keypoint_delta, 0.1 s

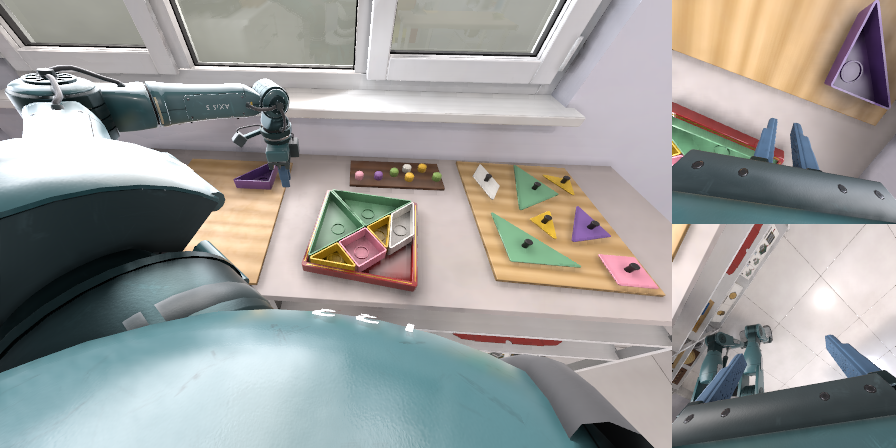R 461 215 -126, 0 100 0, 77 0 -64, 110. L -134 426 515, 0 100 0, -6 0 100, 20. Base. Head 40 50. Camera 525, 0 77 64, 100 0 0

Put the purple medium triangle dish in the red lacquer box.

R500500500 L460498524504501500498501500
